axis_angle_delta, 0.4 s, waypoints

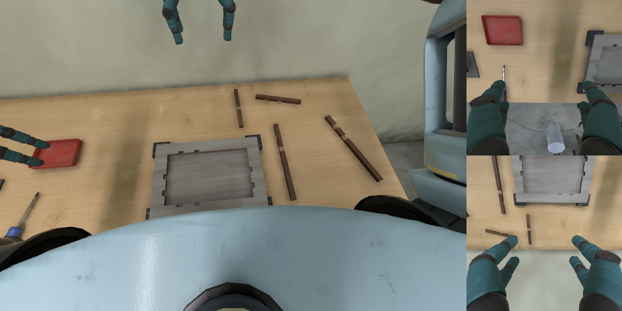R 491 20 341, 0 0 -100, -1 100 0, 81, tips 19 -47 132, 19 50 132, -19 50 132, -19 -50 132. L 286 418 258, 0 0 -100, 0 -100 0, 112, tips 19 66 131, 19 -66 131, -19 -66 131, -19 66 131. Base. Head -6 66. Camera 112 -4 557, 40 -4 -91, -10 -100 0

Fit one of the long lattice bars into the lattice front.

right position: -1.5 -6.0 -1.7; rotation: 0.00 0.17 0.98 2.2; gripper: 4.7; thumb: 0.0 1.8 0.0; index: 0.0 -1.7 0.0; middle: 0.0 -1.7 0.0; ring: 0.0 1.7 0.0
left position: 0.0 0.0 0.0; rotation: 0.83 -0.55 -0.01 0.1
base: 0.0 0.0 0.0
head: 0.2 -0.1
